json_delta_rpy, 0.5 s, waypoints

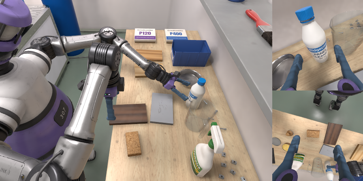R 438 -77 294, 0 0 -100, 0 100 0, 100. L 782 165 105, 87 -24 -43, -26 -96 0, 94. Camera 532 -440 779, -2 66 -75, 100 3 0

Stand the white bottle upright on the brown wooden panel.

{"right": {"position": {"x": -0.1, "y": -0.1, "z": 0.0}}, "left": {"position": {"x": 59.9, "y": -16.6, "z": -14.1}, "rotation": {"roll": 0.0, "pitch": -0.5, "yaw": 0.5}}}
